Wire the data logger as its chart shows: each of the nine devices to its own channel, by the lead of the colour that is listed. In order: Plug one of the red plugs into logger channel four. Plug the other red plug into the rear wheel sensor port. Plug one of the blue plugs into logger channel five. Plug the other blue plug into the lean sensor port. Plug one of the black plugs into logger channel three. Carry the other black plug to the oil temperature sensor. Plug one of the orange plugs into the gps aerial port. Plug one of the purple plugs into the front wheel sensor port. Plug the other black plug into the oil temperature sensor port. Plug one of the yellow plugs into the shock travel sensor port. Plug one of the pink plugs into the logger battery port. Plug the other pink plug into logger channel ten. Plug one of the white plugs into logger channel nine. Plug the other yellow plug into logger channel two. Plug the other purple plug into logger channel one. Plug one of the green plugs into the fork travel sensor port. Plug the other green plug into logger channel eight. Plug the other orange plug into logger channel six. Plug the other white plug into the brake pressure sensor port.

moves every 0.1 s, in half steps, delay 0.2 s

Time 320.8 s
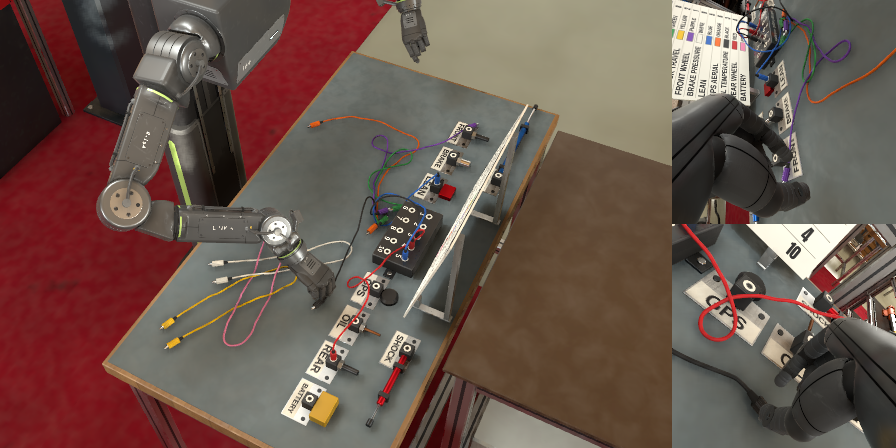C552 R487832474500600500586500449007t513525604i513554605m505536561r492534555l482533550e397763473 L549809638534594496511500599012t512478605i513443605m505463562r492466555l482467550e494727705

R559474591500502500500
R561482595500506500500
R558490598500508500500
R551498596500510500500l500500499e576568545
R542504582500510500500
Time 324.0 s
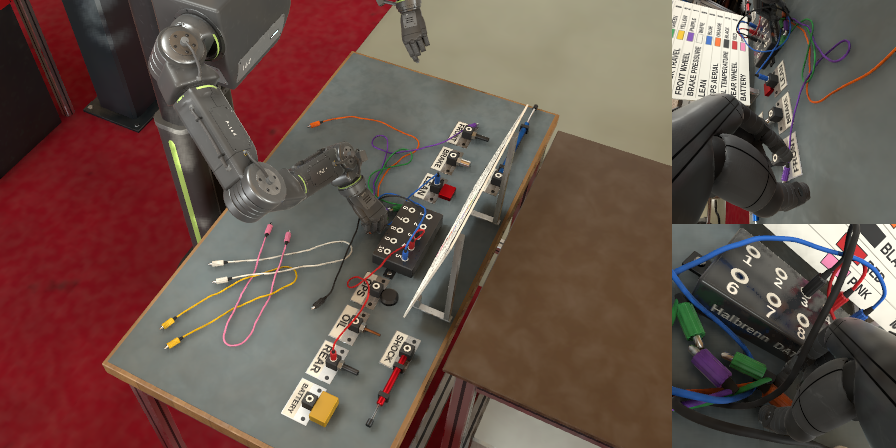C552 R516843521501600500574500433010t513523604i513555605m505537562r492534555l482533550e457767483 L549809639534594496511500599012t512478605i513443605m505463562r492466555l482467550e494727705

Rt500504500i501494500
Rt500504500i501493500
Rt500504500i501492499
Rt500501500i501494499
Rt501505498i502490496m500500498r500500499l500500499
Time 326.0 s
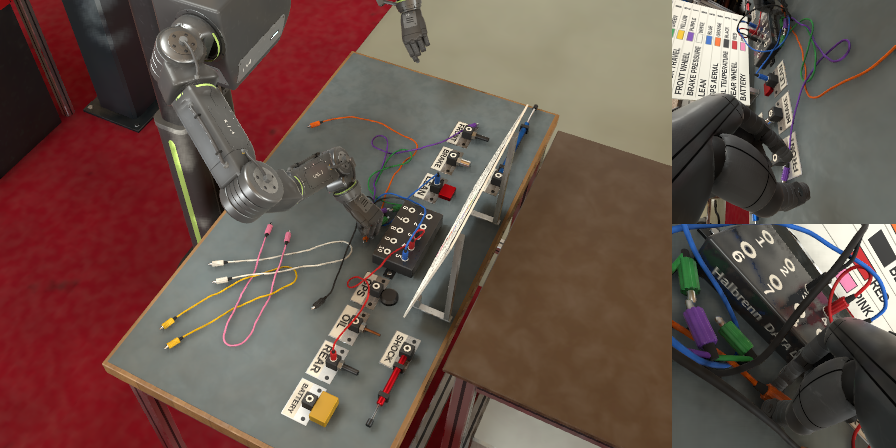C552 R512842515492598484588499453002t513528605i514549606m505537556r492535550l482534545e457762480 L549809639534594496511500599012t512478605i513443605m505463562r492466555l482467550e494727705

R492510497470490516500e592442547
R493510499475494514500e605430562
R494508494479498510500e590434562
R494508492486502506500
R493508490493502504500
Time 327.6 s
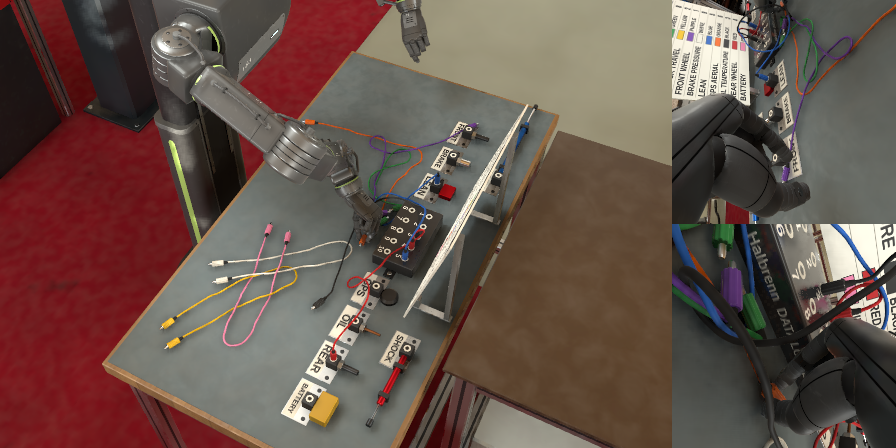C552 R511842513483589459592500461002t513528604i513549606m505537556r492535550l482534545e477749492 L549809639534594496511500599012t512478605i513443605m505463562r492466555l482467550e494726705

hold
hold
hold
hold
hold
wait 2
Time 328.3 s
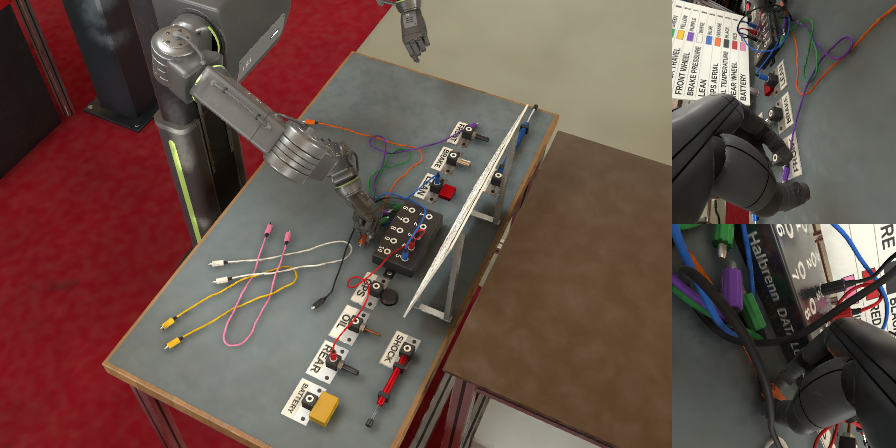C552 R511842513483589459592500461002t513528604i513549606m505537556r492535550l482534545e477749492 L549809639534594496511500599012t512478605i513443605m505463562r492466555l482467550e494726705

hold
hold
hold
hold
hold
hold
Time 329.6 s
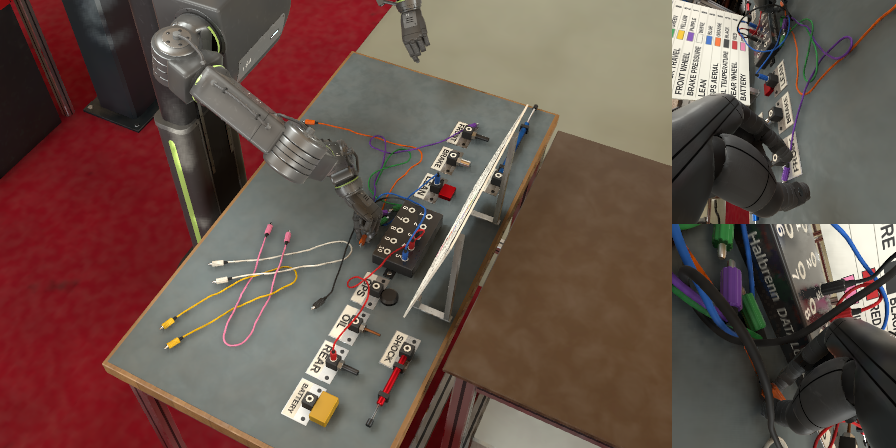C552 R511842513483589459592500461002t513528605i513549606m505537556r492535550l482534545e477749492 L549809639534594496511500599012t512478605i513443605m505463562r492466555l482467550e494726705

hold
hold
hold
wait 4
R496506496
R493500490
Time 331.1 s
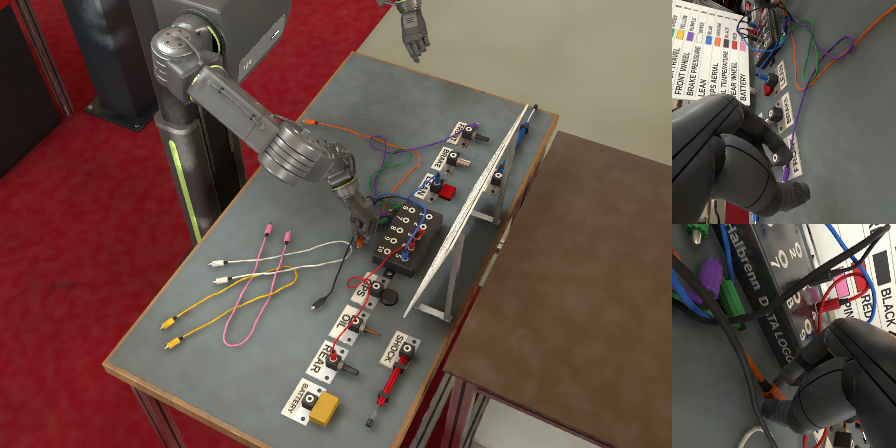C552 R508837509485592464592500461002t513528604i514549606m505537556r492535550l482534545e471742483 L549809638534594496511500599012t512478605i513443605m505463562r492466555l482467550e494727705

R486464449540512483500e371492419
R489472452538518482500e376500438
R490476453537520480500e381506452 Le500498500
R487484456537522480500e388512464
R487488456534524480500
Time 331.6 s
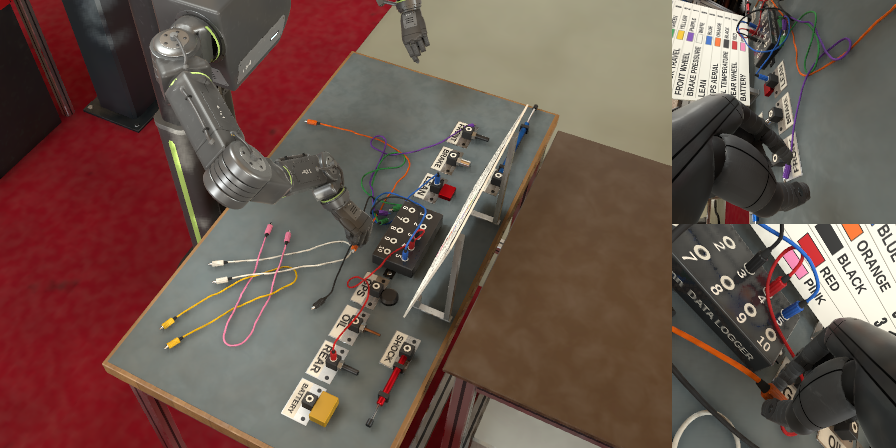C552 R506830500494599489589501455002t513528604i514549606m505537556r492535550l482534545e450740469 L549809638534594496511500599012t512478605i513443605m505463562r492466555l482467550e493727705

R487488459533526479500
R487490462531526477500
R489492463530526476500
R489496466528528477500
R489496466527528476500
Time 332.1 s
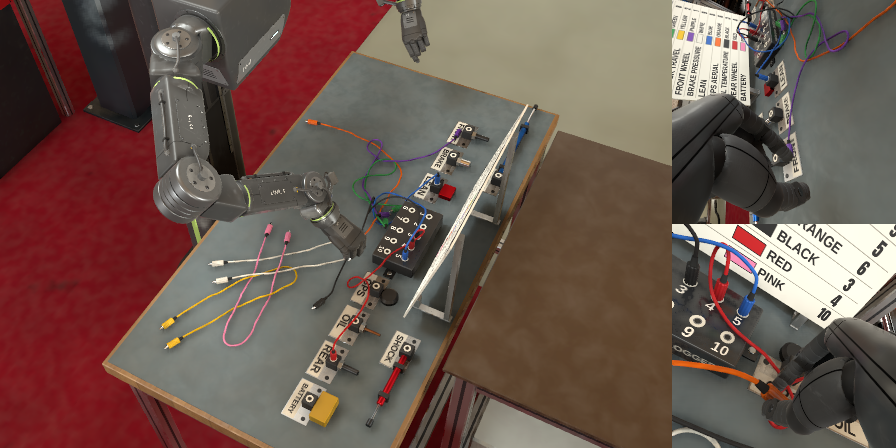C552 R504826491511598517579502438002t512529604i514549606m505537556r492535550l482534545e427742463 L549809638534594496511500599012t512478605i513443605m505463562r492466555l482467550e494727705

R490496467525530475500
R490496467524530473500
R492496469523530475500
R493498470521530473500
R493500473520530472500
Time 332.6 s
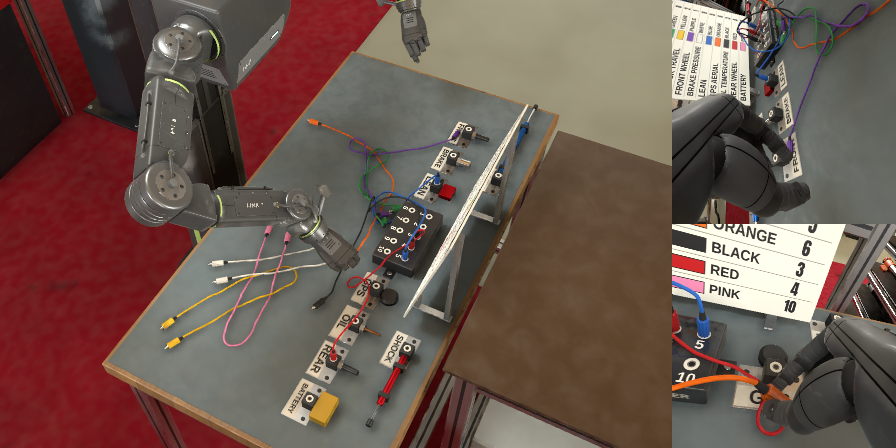C552 R503825484534589531564502423002t512529604i514549606m505537556r492535550l482534545e415745463 L549809638534594496511500599012t512478605i513443605m505463562r492466555l482467550e494727705

R494502475517532472500
R494504477517532472500t503507498i501491497
R496504479516534470500
R496504479513534470500e482528510
R499504482511534472500e479542516
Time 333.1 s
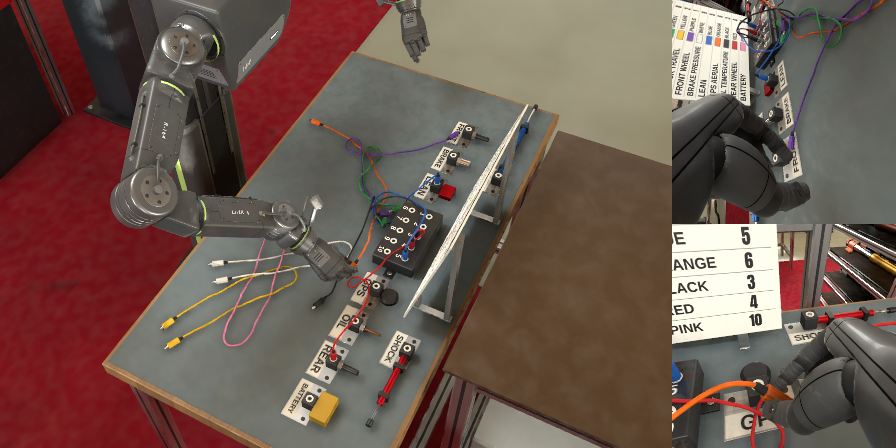C552 R503824479556577532547503412002t512528604i514549606m505537556r492535550l482534545e411748464 L549809638534594496511500599012t512478605i513443605m505463562r492466555l482467550e494727705

R500504483510534470500e466564528
R500506483509536472500e455582542
R497506480506536472500e450592555
R500506480504538473500e457596562
R501508482501540473500e470596566
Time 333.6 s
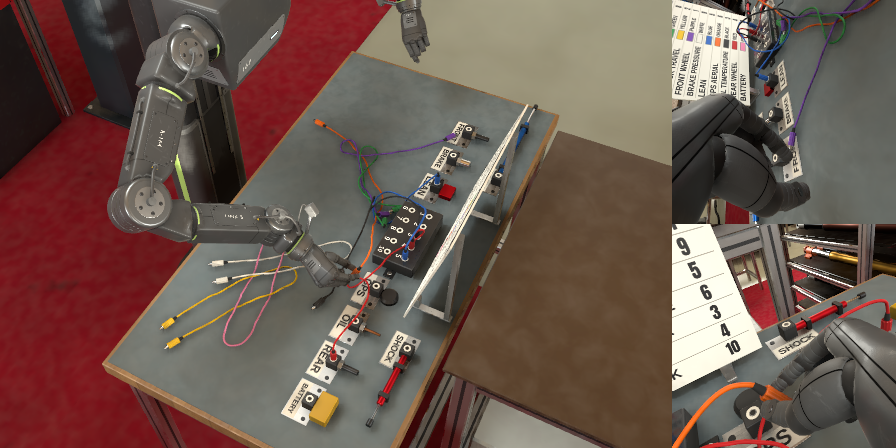C552 R504824475577560521524503403002t513528605i513549606m505537556r492535550l482534545e405759469 L549809638534594496511500599012t512478605i513443605m505463562r492466555l482467550e494727705

R506510486501542476500e489594571
R510512493499544479500e503592576
R520516503499544484500e524594583
R528522511499544490500e541594592
R537526526500538494500e552588595
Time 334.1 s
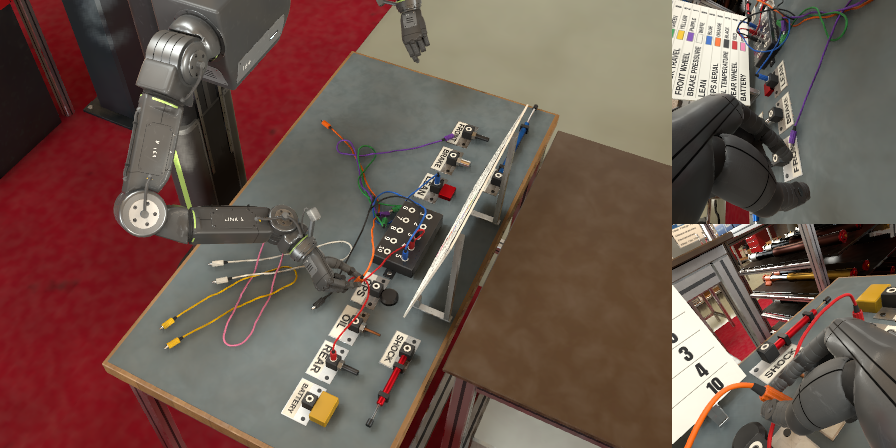C552 R506825470590543494492504400002t513528605i513548606m505537556r492535550l482534545e400783487 L549809638534594496511500599012t512478605i513443605m505463562r492466555l482467550e494727705

R541528538500528497500e556574591
R535524538500518500500e545554574
R527518530
R514510517
hold
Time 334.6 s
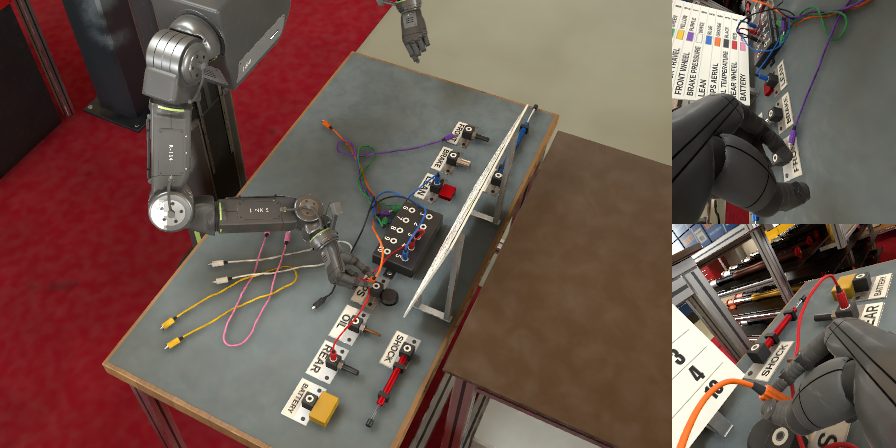C552 R513830475588540474470504405002t513528605i513548606m505537556r492535550l482534545e410798504 L549809638534594496511500599012t512478605i513443605m505463562r492466555l482467550e494727705

Rt500509498i501492498
hold
hold
hold
R504504499e504506513
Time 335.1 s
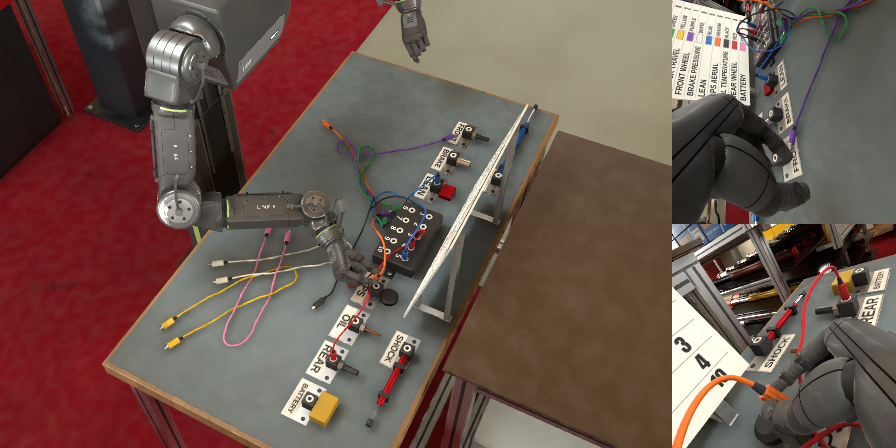C552 R514831477588540473469504405002t513528605i513549606m505537556r492535550l482534545e411799505 L549809638534594496511500599012t512478605i513443605m505463562r492466555l482467550e494727705

R510506499
R511508500e510512524
R511508500
R507508501e506510523
R503508500
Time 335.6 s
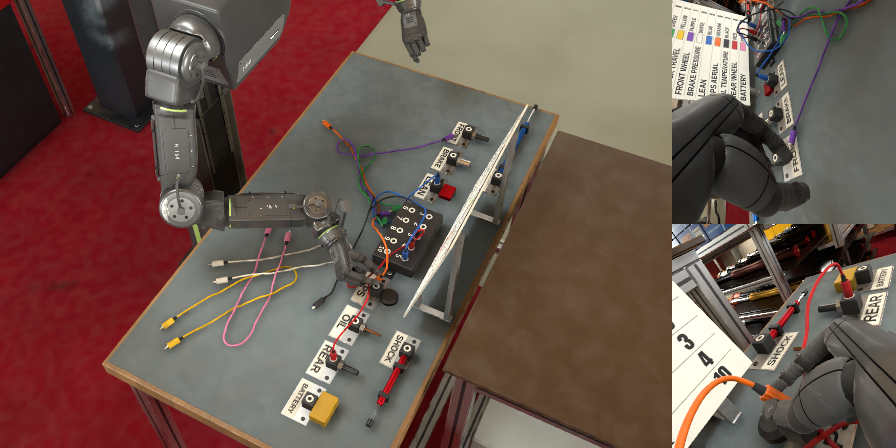C552 R516832477588540473469504405002t512528605i513549606m505537556r492535550l482534545e412800508 L549809638534594496511500599012t512478605i513443605m505463562r492466555l482467550e494727705

R499508499e500508523
R497508497
Re499508521
R494506500
R492504500e493508521
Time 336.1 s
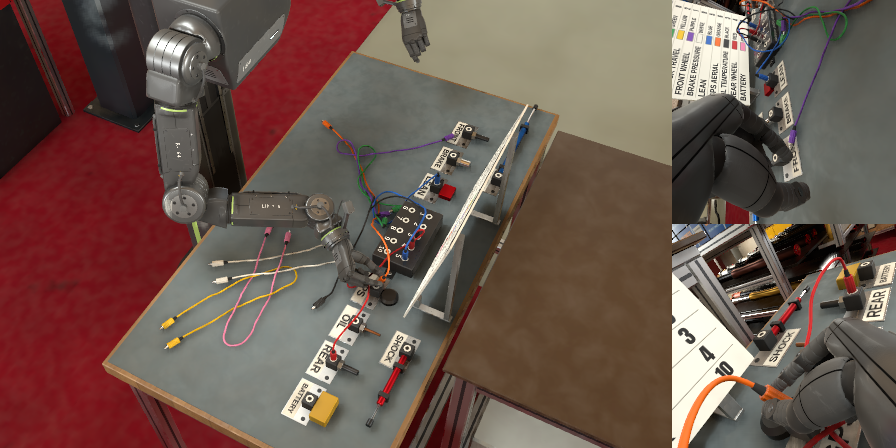C552 R517833477588540473469504405002t512528605i513549606m505537556r492535550l482534545e413802513 L549809638534594496511500599012t512478605i513443605m505463562r492466555l482467550e494727705

R490502501
R490502501e491506523
R489502503
R489502503e490506524
R490502501
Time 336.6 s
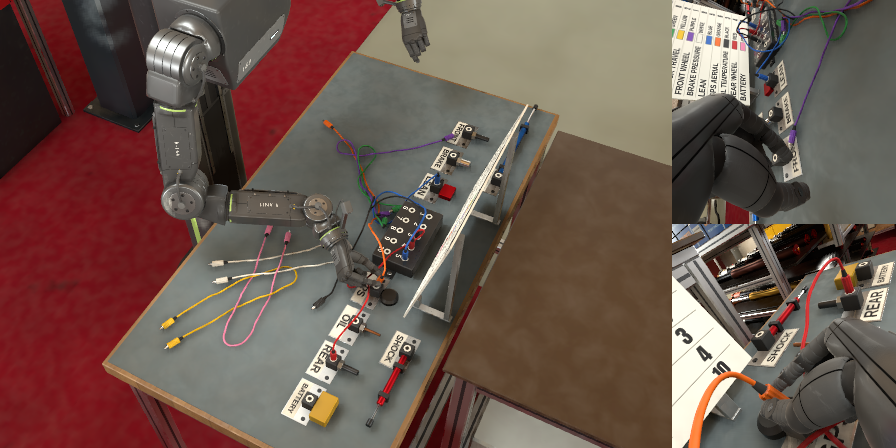C552 R516833477588540473469504405002t513528605i513549606m505537556r492535550l482534545e412803517 L549809638534594496511500599012t512478605i513443605m505463562r492466555l482467550e494727705

R492504500
hold
R496504501
R497506500
hold
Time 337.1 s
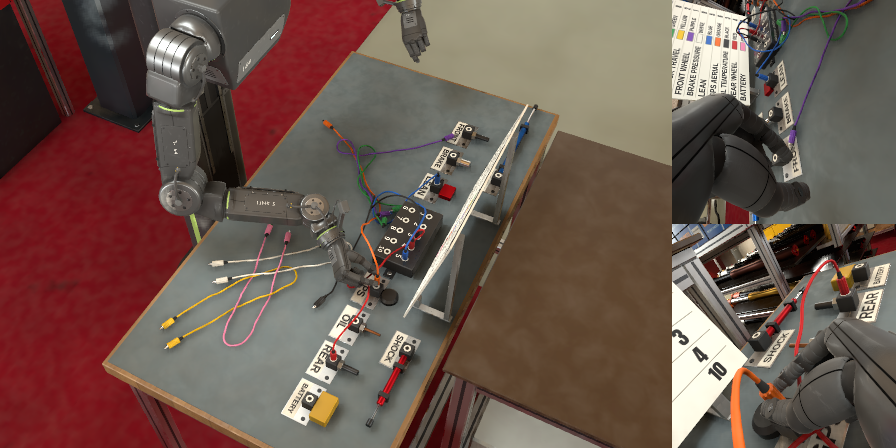C552 R515833477588540473469504405002t513528605i513549606m505537556r492535550l482534545e411804519 L549809639534594496511500599012t512478605i513443605m505463562r492466555l482467550e494727705

hold
hold
Rt500513496i502487495
R497506500t501519493i503480492m500500499r500501499
R496510501t501521491i504479490m500501498l500501499
R496514501r500501498
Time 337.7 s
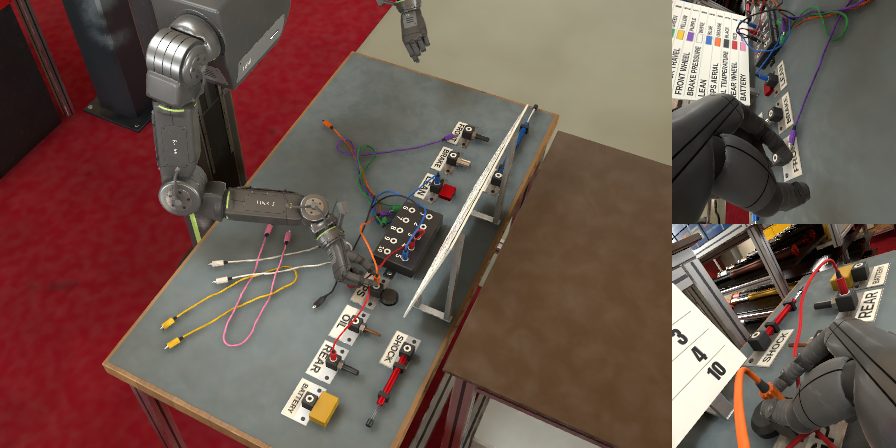C552 R515833477588540473469504405001t513528605i514548606m505537556r492535549l482534545e411804519 L549809638534594496511500599012t512478605i513443605m505463562r492466555l482467550e494727705

R497516500m500501498l500501498
R497518500
R500518500
R500520500
hold
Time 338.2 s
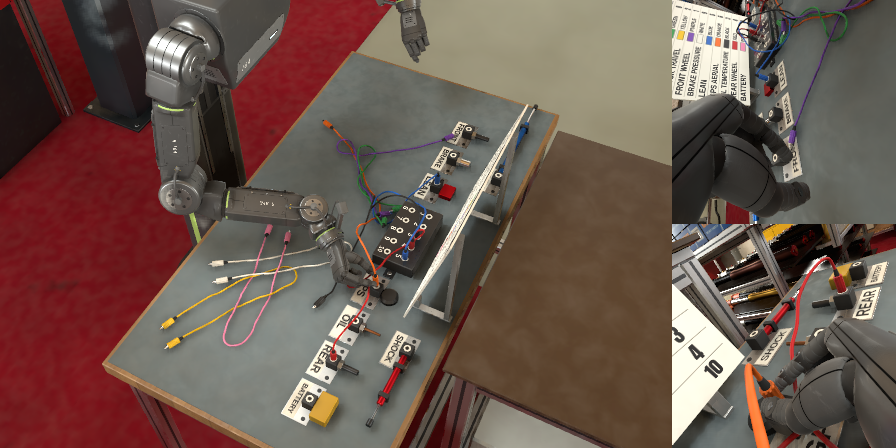C552 R514834478588539473469503405001t514530604i514549606m505538553r492536547l482535543e411804520 L549809639534594496511500599012t512478605i513443605m505463562r492466555l482467550e494727705

hold
R501514501
hold
hold
hold
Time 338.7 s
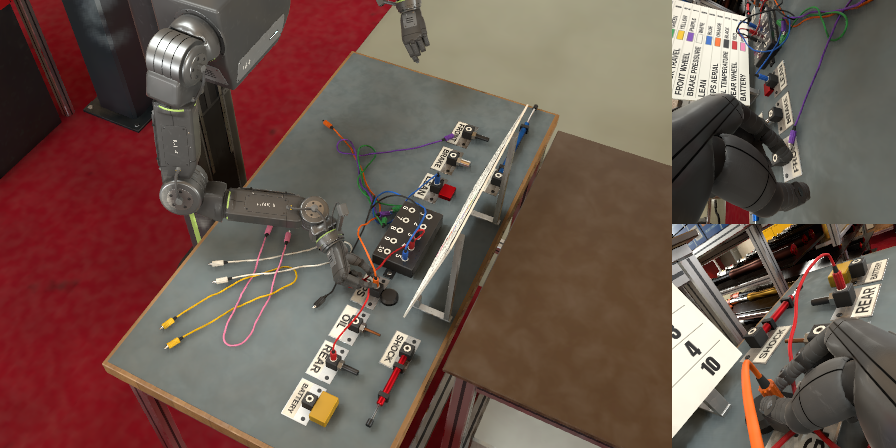C552 R514836477588539473469503405001t515530604i514549606m505538553r492536547l482535543e411804520 L549809638534594496511500599012t512478605i513443605m505463562r492466555l482467550e494727705

R499506501t498514495i502483494
R500504503t500505499i501494499
R500504503t500499500i501500500
R499504501t501499500i501501500
R493502501t500498500i500501499
R486502503t500497500i500501499
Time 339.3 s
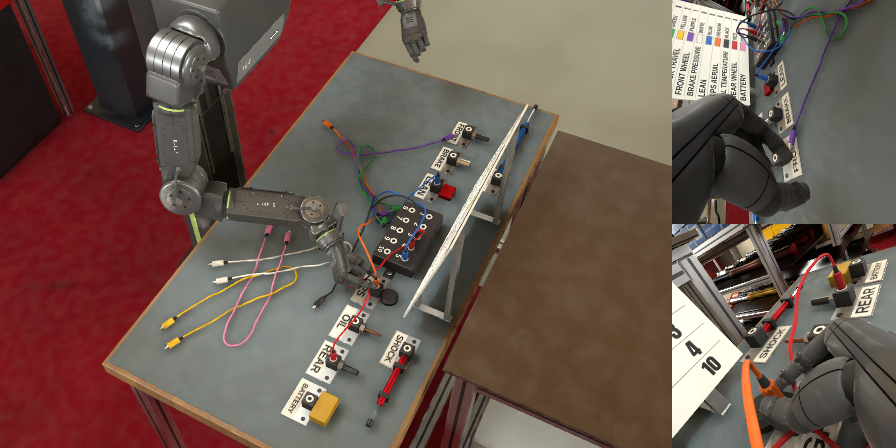C552 R514836478588540473469503405003t515529604i514552607m505538553r492536547l482535543e411804520 L549809638534594496511500599012t512478605i513443605m505463562r492466555l482467550e493727705

R476498507t499494500i499505499m500500501r500500501l500499501
R469490511t499495500i499505499m500501503r500499504
R467486510t498497500i499503499m500499504r500499503l500498504
R472486508m500498507r500499506l500499503
R480490506t499499500i500499500l501499505
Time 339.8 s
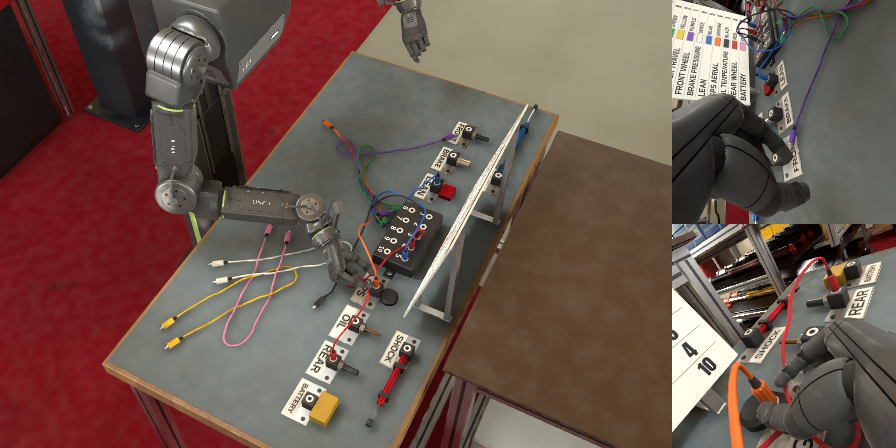C552 R511834479588540473469504405011t514523604i513557605m505539555r492535550l481534544e406803521 L549809639534594496511500599012t512478605i513443605m505463562r492466555l482467550e494727705

Rm500501503r500499504
Rm500500502l501500503
hold
Rm500500501l500500501
Rm500500501
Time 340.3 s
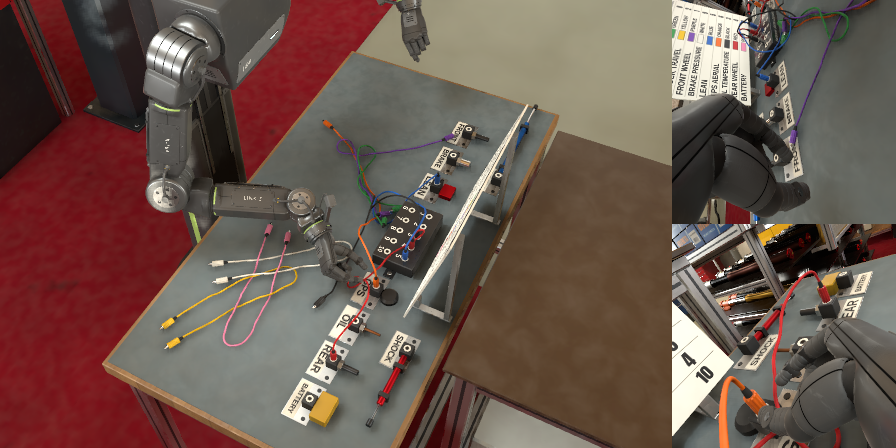C552 R508832480588540473469504405011t513523604i513556605m505537561r492534555l482533549e403803521 L549809639534594496511500599012t512478605i513443605m505463562r492466555l482467550e494727705

hold
R499504499
R499506499
R499506499
hold
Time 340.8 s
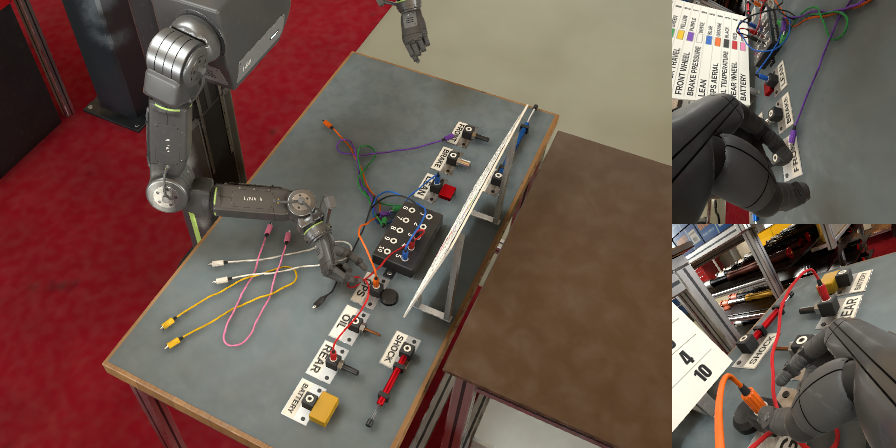C552 R508832480588540473469504405011t513523604i513556605m505536562r492534555l482533550e403803521 L549809638534594496511500599012t512478605i513443605m505463562r492466555l482467550e494727705

hold
L493502490
L487504479
L480506460501504501500
L472508443501506504500
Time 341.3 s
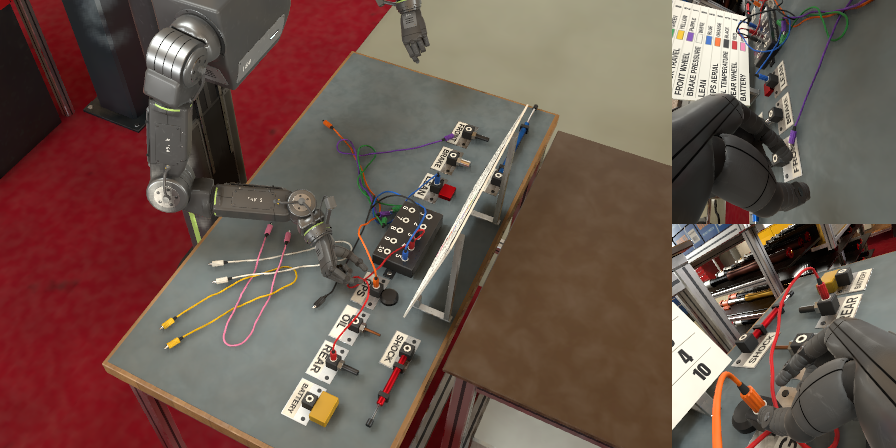C552 R508833480588540473469504405011t513523604i513556605m505536562r492534555l482533550e404803521 L549810638534594496511500599012t512478605i513443605m505463562r492466555l482467550e494727705

L459508428501512510500
L451508416501518513500
L442510411503526517500
L439514408504530518500
L441524409506532520500
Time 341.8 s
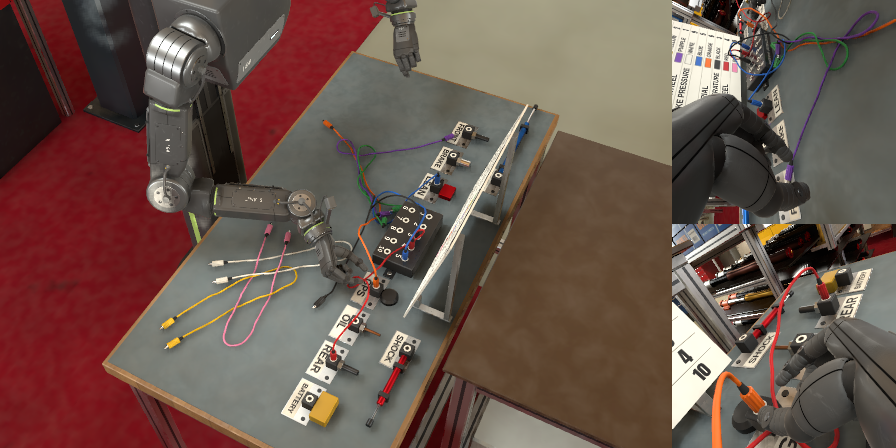C552 R508832480588540473469504405011t513523604i513556605m505536562r492534555l482533550e404803521 L540811622527596494521500598012t512478605i513443605m505463562r492466555l482467550e503730701

L445524411507534521500
L445536416508536523500
L446540421510536521500e575550428
L448550425510534521500
L451558428510532518500
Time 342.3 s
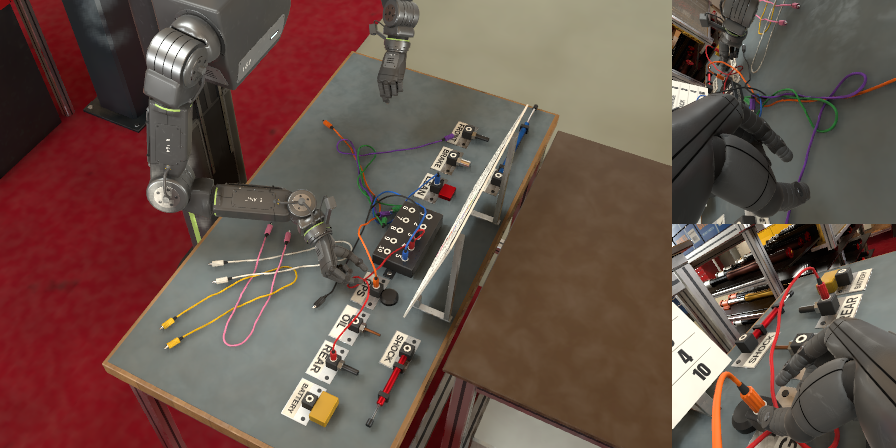C552 R508833480588540473469504405011t513522604i513556605m505536562r492534555l482533550e404803521 L527818603510599495545500589012t512478605i513443605m505463562r492466555l482467550e519742689

L456570436507522513500
L463576449504512507500
L473574465
L482570479500502500500
L490560490e507526473
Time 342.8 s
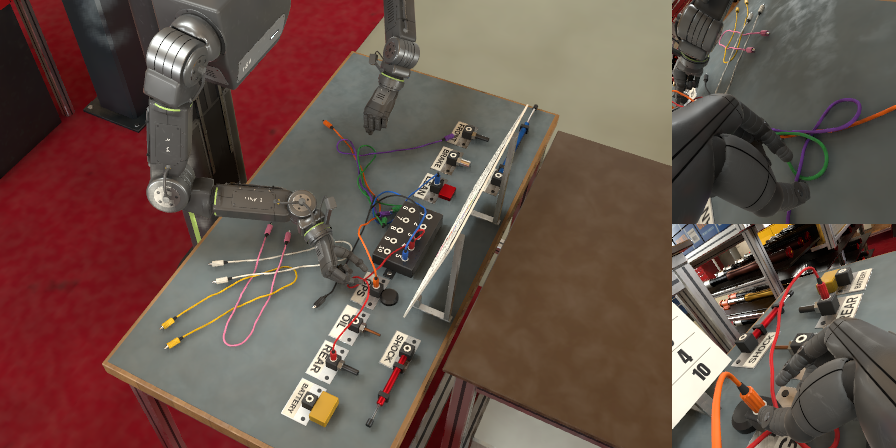C552 R508833480588540473469504405011t513523604i513556605m505536562r492534555l482533550e404803521 L519831591500600500558500581012t512478605i513443605m505463562r492466555l482467550e528752675

L494550497
L499536501
L499526501
hold
L499508501
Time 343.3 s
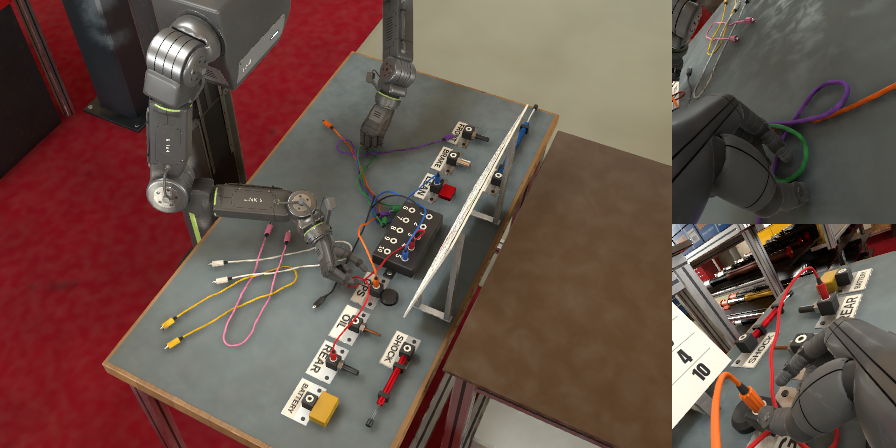C552 R508833480588540473469504405011t513523604i513556605m505536562r492534555l482533550e404803521 L517842589500600500559500581012t512478605i513444605m505463562r492466555l482467550e529759668

Lt500494500i500505500
hold
Lt500493500i500505500
Lt500492499i500507500
Lt500492499i501506500
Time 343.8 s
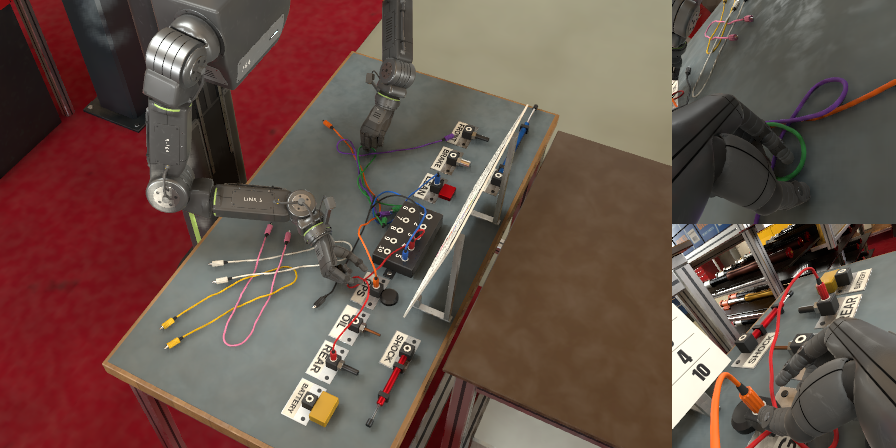C552 R507833480588540473469504405011t513523604i513556605m505536562r492534555l482533550e404803521 L517842589500600500559500581009t513476605i513448606m505463562r492466555l482467550e529759668

Lt500491499i501506500
Li501507499
Lt500495500i501506499
L503508508t500495500i501507499
L506508514t500494500
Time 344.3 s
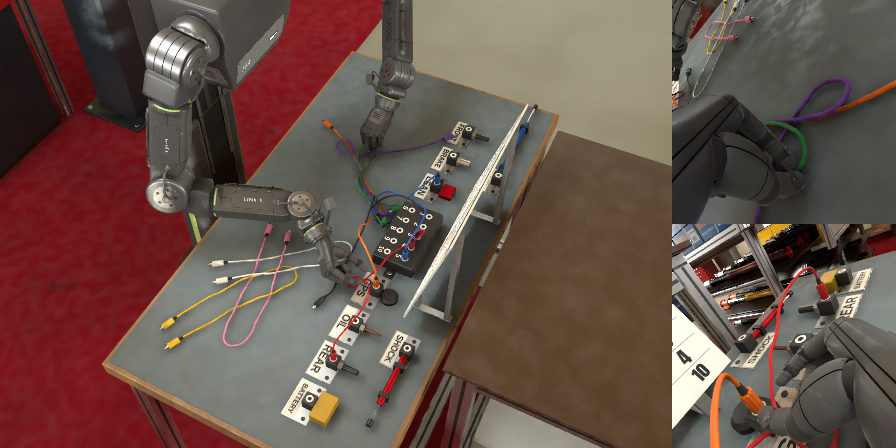C552 R507833480588540473469504405011t513522604i513556605m505536562r492534555l482533550e404803521 L517842588500600499559501581000t513468605i513454606m505463562r492466555l482467550e529759668

L511506523t500494500i501508498
L516504530t500496499
L521504538501498499500t501491496i502514495m500500498r500500499l500500499
L524504544500496500500t502484494i504522492m500500497r500500497l501500498
R499502501 L527504547500496500500t502482493i504523490
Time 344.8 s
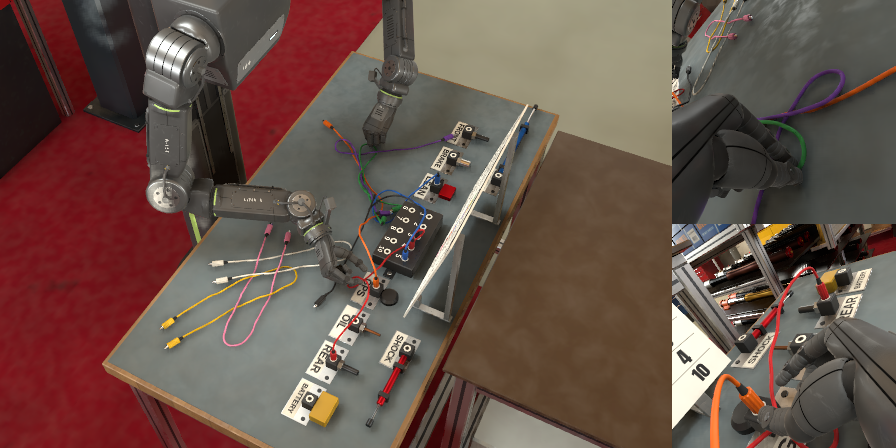C552 R507833480588540473469504405011t513522604i513556605m505536562r492534555l482533550e404803521 L519842592500600500559500581000t512464605i513453607m505463562r492466555l482467550e528758670

L530506547500496500500i504522491m500500497l501500498
L530506547500496500500m500500497r500500498l501500498
L531504548501496499500r500500498
L531502548501496499500m500500497r500500498l500500498
L530502547r500500498l500500498
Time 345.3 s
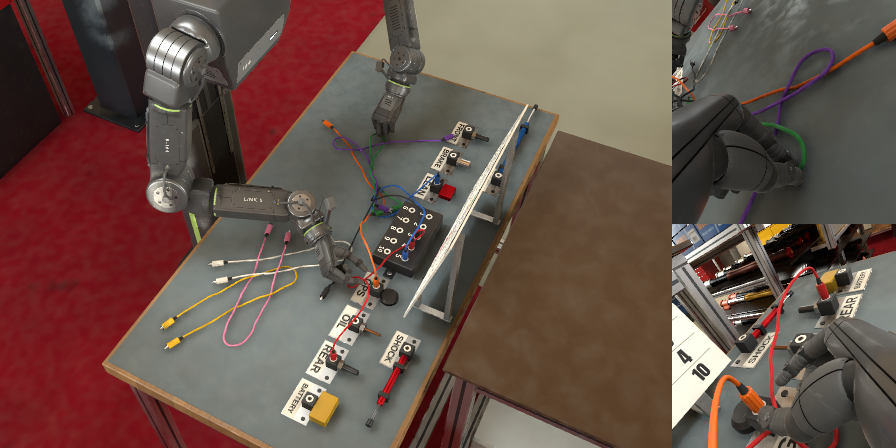C552 R507833480588540473469504405011t513523604i513556605m505536562r492534555l482533550e404803521 L526842602500600500556500583000t513464605i514454606m505463557r492466552l483467547e525755677

L523502540500498500500m500500498r500500498
L516502530m500500498r500500498l500499498
L510500518m500500498r500499498
Lm500499498
Ll500499499
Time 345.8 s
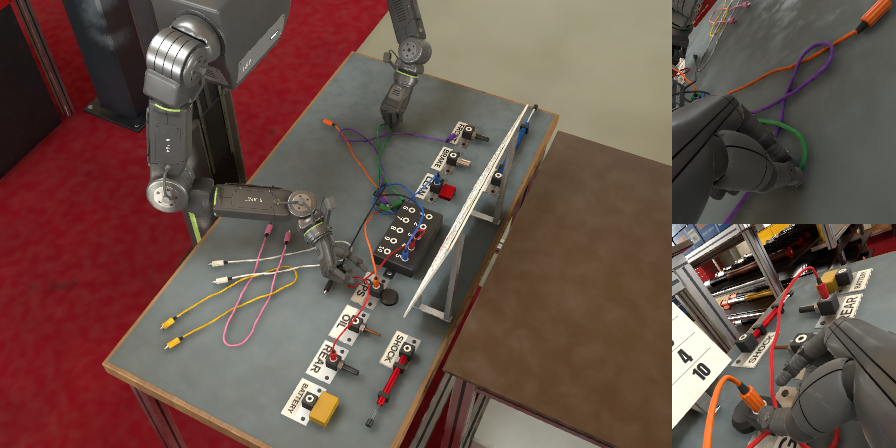C552 R508833480588540473469504405011t513523604i513556605m505536562r492534555l482533550e404803521 L531842610500600500555500584000t513464605i514455606m505463554r492466549l482466544e523753681

L499502501r500499499
hold
hold
Lr499499499l500499500
L500502503
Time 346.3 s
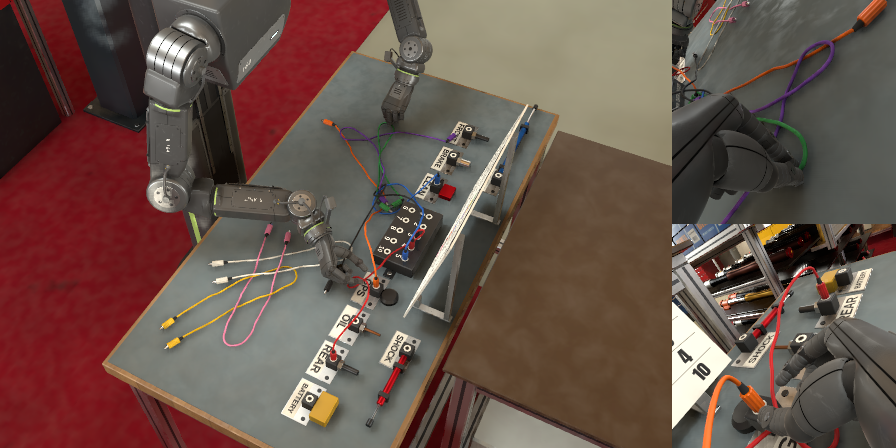C552 R508833480588540473469504405011t513523604i513556605m505536562r492534555l482533550e404803521 L531842610500600500555500584000t513464605i514455606m505462553r492465547l482466543e522753681

L504500507
L508502517500498500500r500499500
L513502527
L518502535500496500500
L523500542500494500500
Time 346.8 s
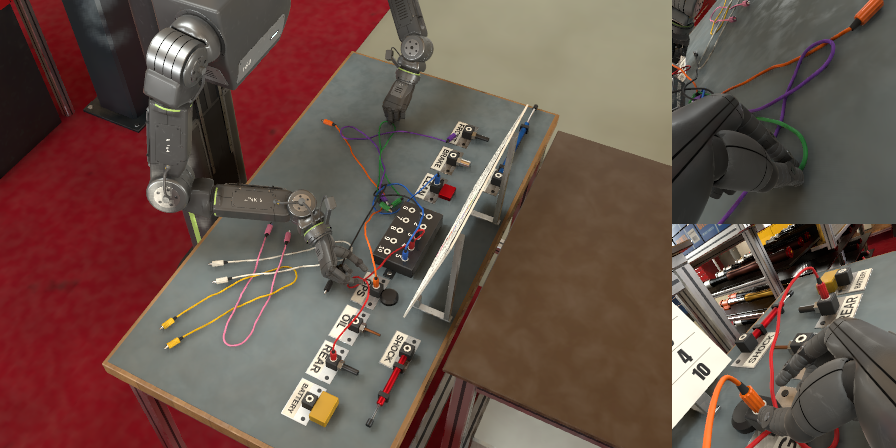C552 R508833480588540473469504405011t513523604i513556605m505536562r492534555l482533550e404803521 L532842613500600500554500584000t513465605i514455606m505462553r491464547l482465543e522752682

L524500544500492500500
L524502544500492500500
L520502540500494500500
L520502537501494499500
L516502533
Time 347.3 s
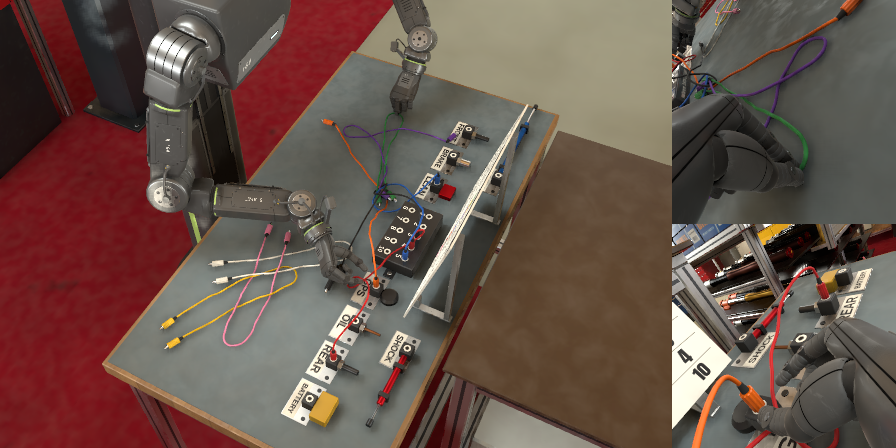C552 R508833480588540473469504405011t513522604i513556605m505536562r492534555l482533550e404803521 L538842622500600499550501587000t513465605i514456606m505462553r491464547l482465543e519750686

L511504525
L506504517e501490501
hold
hold
hold
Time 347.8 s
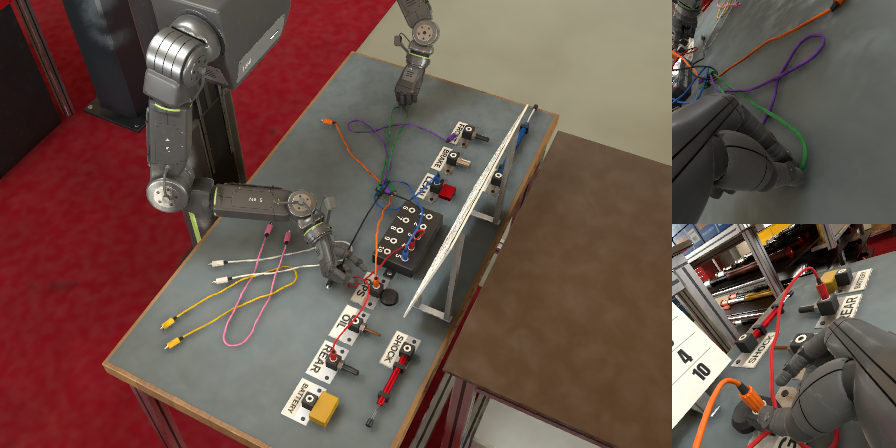C552 R508833480588540473469504405011t513523604i513556605m505536562r492534555l482533550e404803521 L540842627500600500548500587000t513465605i514456606m505462553r491464547l482465543e519749687

hold
L500502506
L504502513
L510502521500496500500
L514502531500494500500
L518502538500490500500
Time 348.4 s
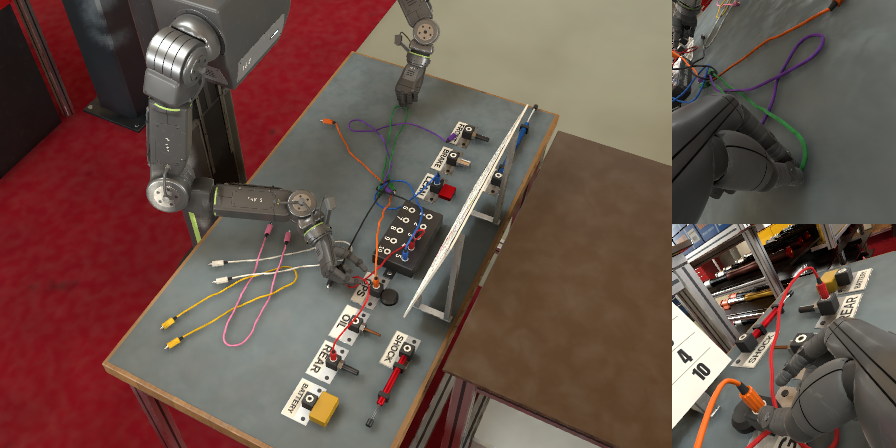C552 R508833480588540473469504405011t513522604i513556605m505536562r492534555l482533550e404803521 L541842628500600500549500587000t513465605i514456606m505462553r491464547l482465543e519748687

L520502542500488500500
L520502542500486500500
L520500542500486500500
L518500541500488500500
L515500538500490500500
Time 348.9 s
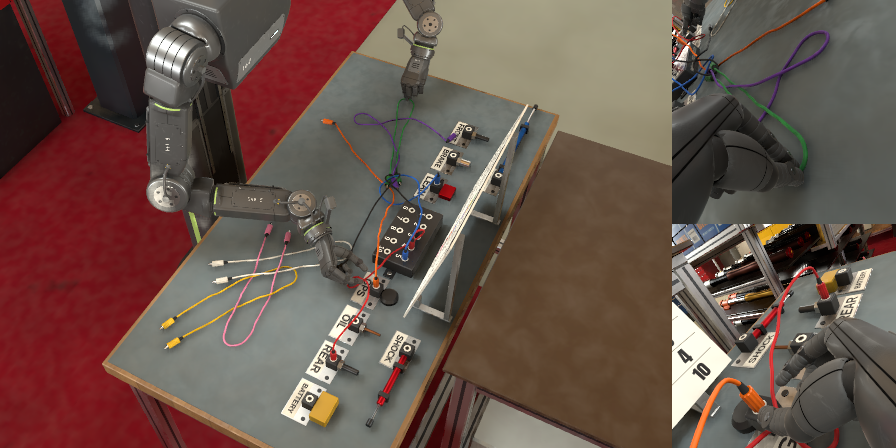C552 R508833480588540473469504405011t513523604i513556605m505536562r492534555l482533550e404803521 L545842637500600500541500591000t513465605i514456606m505462553r491464547l482465543e516747689

L513502530
L511502520
hold
hold
L499502501
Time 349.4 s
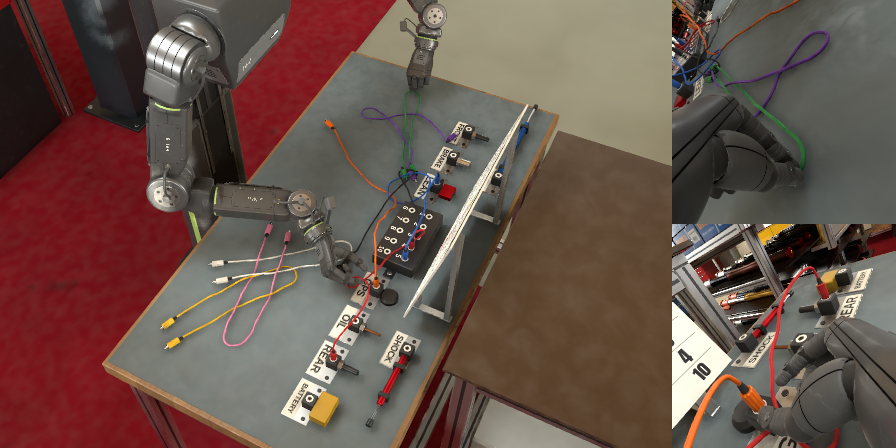C552 R508833480588540473469504405011t513523604i513556605m505536562r492534555l482533550e404803521 L549842644500600500536500593000t513465605i514456606m505462553r491464547l482465543e516746690

hold
hold
hold
L497502508
L497502517500498500500
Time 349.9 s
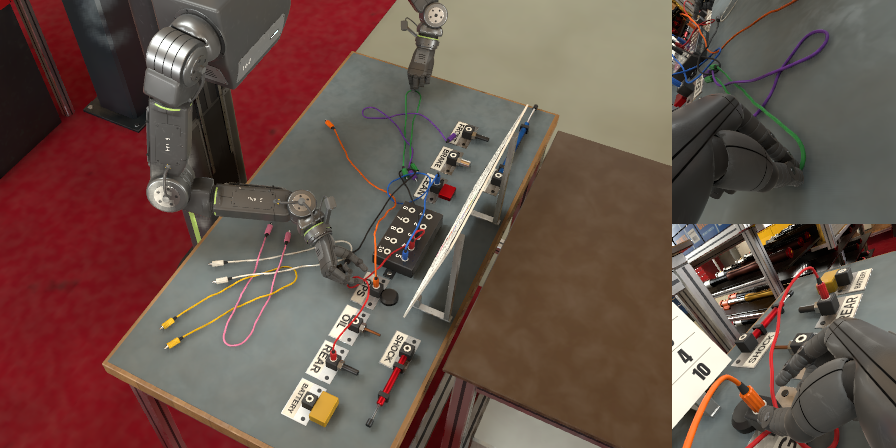C552 R508833480588540473469504405011t513523604i513556605m505536562r492534555l482533550e404803521 L549842644500600500536500593000t513465605i514456606m505462553r491464547l482465543e516746690

L494502531500492500500
L491502540500486500500
L487500547501478499500
L482500549501470499500
L476500549500464500500
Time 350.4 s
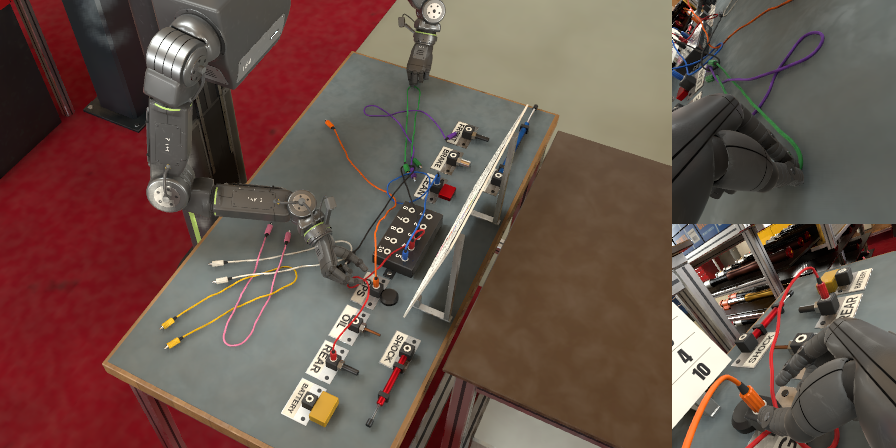C552 R508833480588540473469504405011t513523604i513556605m505536562r492534555l482533550e404803521 L548842650500600500529500596000t513465605i514456606m505462553r491464547l482465543e513744692

L472502548500464500500
L467502541500468500500
L466504537500476500500
L470502527500486500500
L477502520
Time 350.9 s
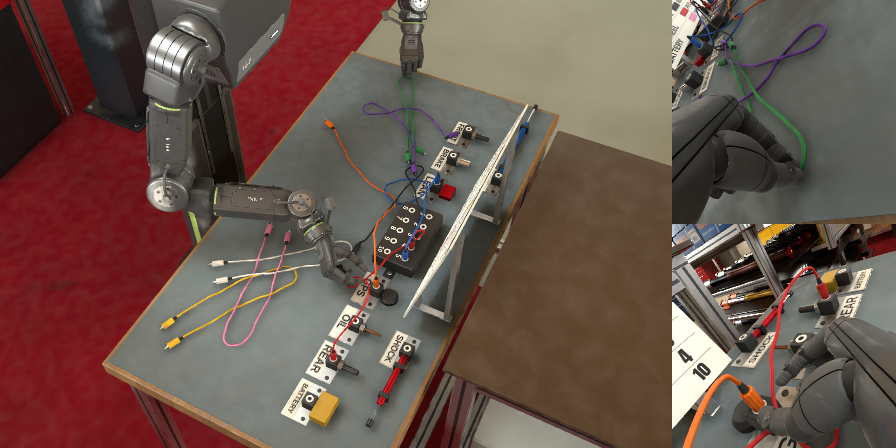C552 R508833480588540473469504405011t513523604i513556605m505536562r492534555l482533550e404803521 L543842660500600500507500600000t513465605i514456606m505462553r491464547l482465543e509739697

L484502510500498500500
hold
hold
hold
hold
